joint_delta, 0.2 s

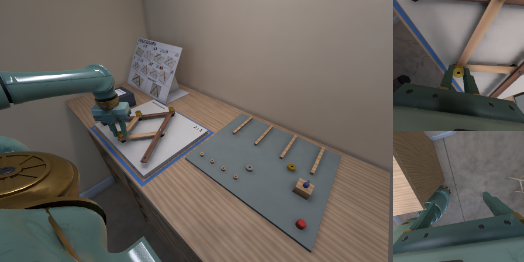R joints 169 83 -133 107 164 -147 83, 381 -469 1098, 0 0 -100, 0 -100 0, 110. L joints 78 108 -78 104 123 -94 71, 304 595 911, 0 0 -100, 73 -68 0, 24. Torso joints 263. Base. Camera 160 59 1308, 56 53 -63, 69 -73 0

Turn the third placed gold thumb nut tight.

R500500500500500500500500 L535497476499498484243496 B500500500
